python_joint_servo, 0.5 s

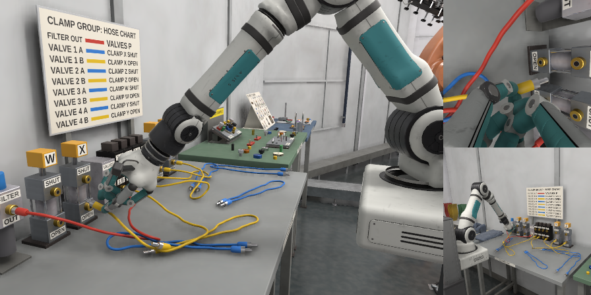R joints -23 30 109 137 2 -64, 684 266 103, 62 28 -73, 58 -79 19, 13, tips 0 -12 148, -20 7 93, 16 21 146, -5 2 149, 12 4 124. Torso joints 670. Base. Camera 159 806 393, 40 -89 -22, -91 -41 1
arm.servo_j([-0.394, 0.515, 1.898, 2.393, 0.027, -1.125])
arm.gripper.move(0.013)
arm.move_thumb(0.000, -0.012, 0.148)
arm.move_index(-0.020, 0.007, 0.093)
arm.move_middle(0.016, 0.021, 0.146)
arm.move_ring(-0.005, 0.002, 0.149)
arm.move_little(0.012, 0.004, 0.124)
torso.move(0.670)
base.move(0.000, 0.000, 0.000)

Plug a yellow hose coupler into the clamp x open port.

arm.servo_j([-0.367, 0.523, 1.889, 1.949, 0.053, -0.679])
arm.gripper.move(0.010)
arm.move_thumb(0.000, -0.007, 0.146)
arm.move_index(-0.020, 0.007, 0.094)
arm.move_ring(-0.001, -0.005, 0.145)
arm.move_little(0.013, 0.004, 0.124)
